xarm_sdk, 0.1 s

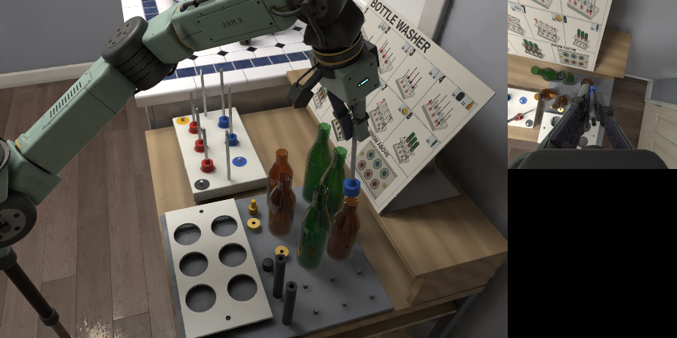R 823 -122 1171, 36 0 -93, 19 -98 7, 6. Base. Camera 526 -566 1582, 20 68 -70, 96 -27 1
arm.set_servo_cartesian([823.4, -121.7, 1171.3, 175.6, -20.8, 12.8])
arm.set_gripper_position(46)
base.move(0.0, 0.0, 0.0)

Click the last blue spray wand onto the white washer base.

arm.set_servo_cartesian([807.2, -65.2, 1194.5, 176.5, -22.1, 12.6])
arm.set_gripper_position(0)
base.move(0.1, 0.0, 0.0)
